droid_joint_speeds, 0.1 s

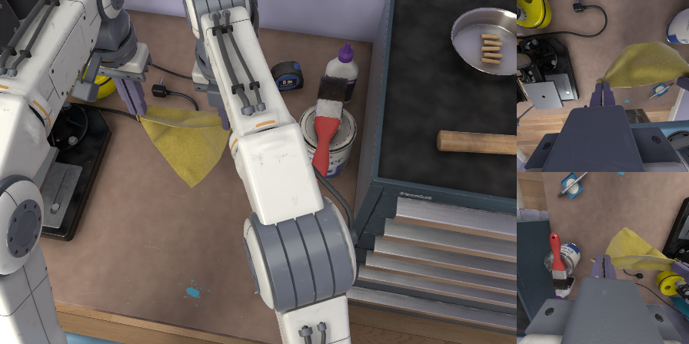R joints -27 27 66 0 87 -153, 699 31 253, 0 0 -100, 0 100 0, 3. L joints 0 16 82 0 82 0, 701 184 253, 0 0 -100, 0 -100 0, 2. Torso joints 556. Camera 294 -100 924, 44 10 -89, 19 -98 -1

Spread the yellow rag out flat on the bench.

[0.04, -0.04, 0.07, 0.00, -0.03, -0.04, 0.93, 0.00, 0.00, 0.00, 0.00, 0.00, 0.00, 0.95, 0.000]
